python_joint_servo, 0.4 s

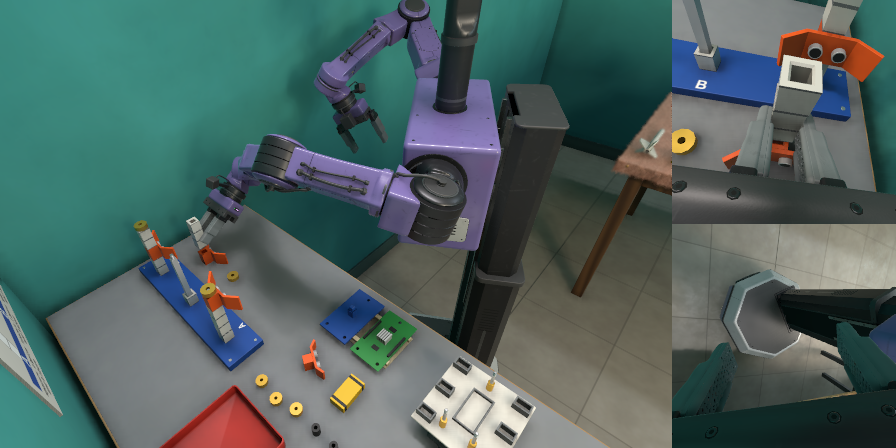R joints 151 59 36 136 -9 -108 10, 255 -222 192, -49 -1 -87, -86 16 48, 94. L joints 103 -5 44 65 -71 -105 -18, 639 136 86, 43 72 -55, 86 -52 0, 23. Torso joints 714. Base. Camera 86 804 758, 21 -74 -64, -97 -22 -6
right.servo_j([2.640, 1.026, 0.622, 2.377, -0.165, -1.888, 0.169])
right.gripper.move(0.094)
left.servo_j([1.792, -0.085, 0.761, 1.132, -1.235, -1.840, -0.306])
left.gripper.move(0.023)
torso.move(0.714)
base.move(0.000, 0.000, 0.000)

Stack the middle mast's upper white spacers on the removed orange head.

right.servo_j([2.637, 1.026, 0.622, 2.377, -0.168, -1.885, 0.168])
left.servo_j([1.771, -0.090, 0.756, 1.120, -1.250, -1.829, -0.304])
left.gripper.move(0.000)
